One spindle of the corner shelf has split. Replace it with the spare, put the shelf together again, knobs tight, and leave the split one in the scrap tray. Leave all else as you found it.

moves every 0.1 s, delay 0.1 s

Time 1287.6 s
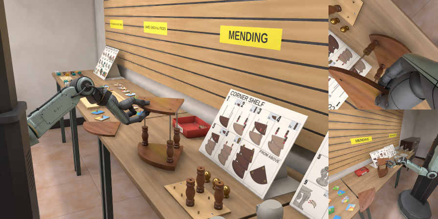C517 R481590546586491550508600504005t519542648i530566650m508566649r487551567e376593458

R500501500
R499503500
R499504500
R500504499
R500504499
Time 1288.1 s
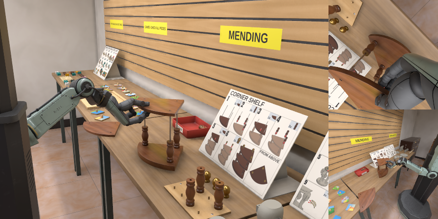C517 R481591546586491550508600504005t519542648i530566649m508566649r487551567e376593457

R500504500
R500508500
R500513500
R500515499
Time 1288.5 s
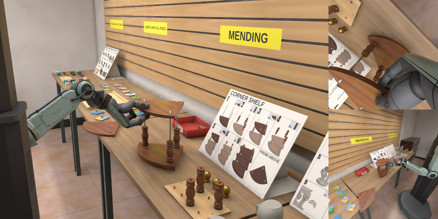C517 R481594546586491550508600504005t519542648i530566650m508566649r487551567e375593457

R499514499
R499514499
R499514499500499500500
R499514500
